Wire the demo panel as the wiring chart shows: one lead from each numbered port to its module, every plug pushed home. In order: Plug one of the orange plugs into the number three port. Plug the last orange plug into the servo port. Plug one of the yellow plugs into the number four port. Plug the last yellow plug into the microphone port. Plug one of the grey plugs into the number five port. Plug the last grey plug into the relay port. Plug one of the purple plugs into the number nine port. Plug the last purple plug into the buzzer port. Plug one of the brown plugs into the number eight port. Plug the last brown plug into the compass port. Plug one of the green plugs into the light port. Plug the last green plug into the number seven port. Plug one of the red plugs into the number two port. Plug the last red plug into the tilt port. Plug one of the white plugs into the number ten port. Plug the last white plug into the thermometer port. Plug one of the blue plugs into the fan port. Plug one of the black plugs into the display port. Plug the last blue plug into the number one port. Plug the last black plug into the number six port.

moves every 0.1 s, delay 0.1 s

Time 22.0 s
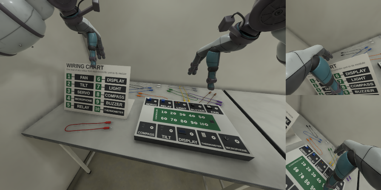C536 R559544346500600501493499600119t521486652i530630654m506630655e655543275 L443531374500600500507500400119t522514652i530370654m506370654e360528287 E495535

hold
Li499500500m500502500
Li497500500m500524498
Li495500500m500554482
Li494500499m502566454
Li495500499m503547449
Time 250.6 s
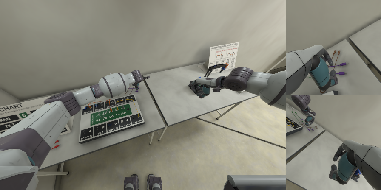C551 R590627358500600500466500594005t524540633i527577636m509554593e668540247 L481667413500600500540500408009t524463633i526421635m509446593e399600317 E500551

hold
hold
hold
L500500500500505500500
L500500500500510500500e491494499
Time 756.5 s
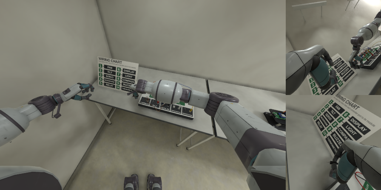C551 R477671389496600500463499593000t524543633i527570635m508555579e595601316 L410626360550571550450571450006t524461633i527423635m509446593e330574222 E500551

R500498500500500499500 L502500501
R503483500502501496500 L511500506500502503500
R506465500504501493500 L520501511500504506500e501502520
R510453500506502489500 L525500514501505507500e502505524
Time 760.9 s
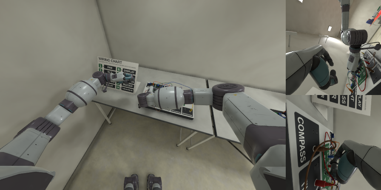C551 R532664389578558525480486597000t524543633i527570635m508555579e598590321 L479630396581550531441575531006t524461633i527423635m509446593e377616289 E500551

L521503511501503492500
L523502512500502491500
L525503513500502491500
L527502515500501493500
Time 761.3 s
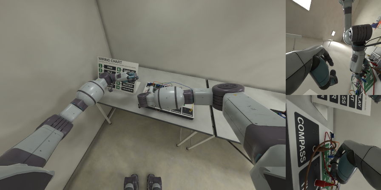C551 R532664389578558525480486597000t524543633i527570635m508555579e598590321 L488630400587540528452581534006t524461633i527423635m509446593e390620294 E500551

L527501515500500496500
L520501510
L509501505500500500500
L501500502500500500500
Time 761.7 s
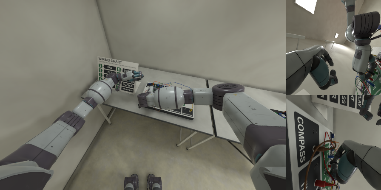C551 R532664389578558525480486597000t524543633i527570635m508555579e598590321 L498630405590533527459584535006t524461633i527423635m509446593e401622300 E500551

hold
hold
hold
hold
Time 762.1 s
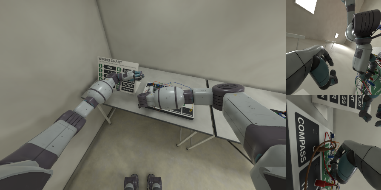C551 R532664389578558525480486597000t524543633i527570635m508555579e598590321 L499630406591533527459584535006t524461633i527423635m509446593e402621301 E500551

R500501501502500501500
R501502501504499501500
R502503501506498501500
R502504501505498502500
R501504501503499501500
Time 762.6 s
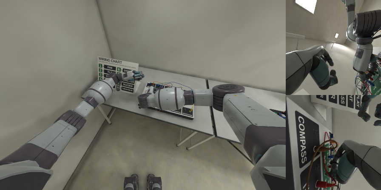C551 R533665390577558528479481596000t524543633i527570635m508555579e599591320 L499631406590533527459584535006t524461633i527423635m509446593e402621301 E500551

R501504500
R499504500
R499504500
R496503499
